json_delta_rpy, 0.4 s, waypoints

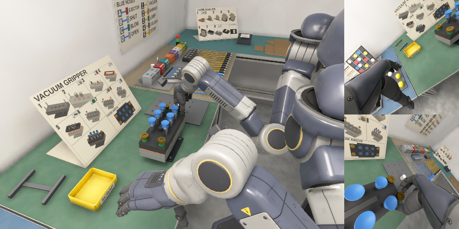R 465 -107 935, 0 0 -100, 59 -81 0, 35, tips 15 22 124, 24 72 126, 6 72 125, -10 41 66, -21 39 60. L 335 357 999, 0 0 -100, -100 0 0, 96, tips 15 12 123, 21 -106 124, 4 -106 125, -13 -107 122, -28 -104 102. Base. Camera 210 572 1411, 32 -75 -57, -92 -40 0

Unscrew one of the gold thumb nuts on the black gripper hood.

{"right": {"position": {"x": 0.0, "y": -0.7, "z": 0.2}, "rotation": {"roll": -0.4, "pitch": 0.0, "yaw": -2.0}, "grip": 0.34, "thumb": {"thumb_x": -0.1, "thumb_y": 2.6, "thumb_z": 0.0}, "index": {"index_x": 0.0, "index_y": -3.0, "index_z": 0.0}, "middle": {"middle_x": 0.0, "middle_y": -2.0, "middle_z": 0.0}, "ring": {"ring_x": 0.0, "ring_y": 0.1, "ring_z": -0.5}, "little": {"little_x": 0.1, "little_y": -0.2, "little_z": -0.1}}, "left": {"position": {"x": -0.3, "y": -0.2, "z": 0.2}}, "base": {"forward": -0.1, "left": -0.1, "turn_left": 0.0}}
